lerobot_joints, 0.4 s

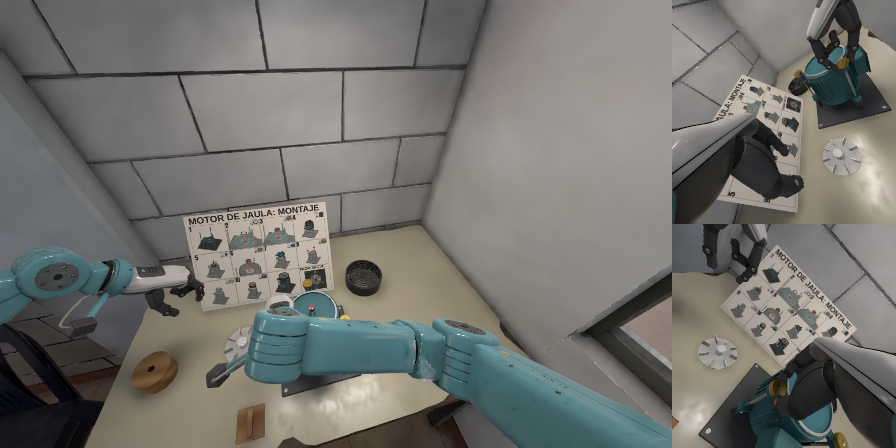R joints 50 -2 -77 109 9 -106 72, 359 99 955, 1 1 -100, 98 19 1, 9, tips 11 30 124, 16 63 125, 6 45 63. L joints 35 76 -41 113 87 -50 -20, 426 323 972, 0 0 -100, -69 73 0, 21, tips 15 -22 125, 15 -71 125, 6 -44 74. Torso joints 364. Base. Camera 135 -3 1431, 77 -3 -63, -4 -100 0
{"right_j1.pos": 49.7, "right_j2.pos": -2.1, "right_j3.pos": -77.4, "right_j4.pos": 108.9, "right_j5.pos": 9.2, "right_j6.pos": -105.5, "right_j7.pos": 72.2, "right_grip.pos": 9, "right_thumb_x.pos": 11.2, "right_thumb_y.pos": 30.4, "right_thumb_z.pos": 123.7, "right_index_x.pos": 16.1, "right_index_y.pos": 63.5, "right_index_z.pos": 125.1, "right_middle_x.pos": 6.1, "right_middle_y.pos": 45.0, "right_middle_z.pos": 63.1, "left_j1.pos": 34.5, "left_j2.pos": 76.4, "left_j3.pos": -40.6, "left_j4.pos": 112.7, "left_j5.pos": 87.3, "left_j6.pos": -49.7, "left_j7.pos": -20.3, "left_grip.pos": 22, "left_thumb_x.pos": 15.0, "left_thumb_y.pos": -21.9, "left_thumb_z.pos": 124.6, "left_index_x.pos": 15.4, "left_index_y.pos": -71.5, "left_index_z.pos": 125.3, "left_middle_x.pos": 6.1, "left_middle_y.pos": -43.8, "left_middle_z.pos": 73.8, "t1.pos": 364.3, "forward.pos": 0.0, "left.pos": 0.0, "turn_left.pos": 0.0}

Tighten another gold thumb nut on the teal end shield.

{"right_j1.pos": 49.8, "right_j2.pos": -1.9, "right_j3.pos": -77.4, "right_j4.pos": 108.9, "right_j5.pos": 9.2, "right_j6.pos": -105.6, "right_j7.pos": 72.2, "right_grip.pos": 0, "right_thumb_x.pos": 21.7, "right_thumb_y.pos": 49.4, "right_thumb_z.pos": 117.7, "right_index_x.pos": 18.5, "right_index_y.pos": 45.9, "right_index_z.pos": 118.7, "right_middle_x.pos": 6.1, "right_middle_y.pos": 45.0, "right_middle_z.pos": 63.0, "left_j1.pos": 34.4, "left_j2.pos": 76.5, "left_j3.pos": -40.6, "left_j4.pos": 112.6, "left_j5.pos": 87.4, "left_j6.pos": -49.6, "left_j7.pos": -20.4, "left_grip.pos": 22, "left_thumb_x.pos": 15.4, "left_thumb_y.pos": -21.3, "left_thumb_z.pos": 124.6, "left_index_x.pos": 14.7, "left_index_y.pos": -71.6, "left_index_z.pos": 125.9, "left_middle_x.pos": 6.3, "left_middle_y.pos": -44.2, "left_middle_z.pos": 73.4, "t1.pos": 364.3, "forward.pos": 0.0, "left.pos": 0.0, "turn_left.pos": 0.0}
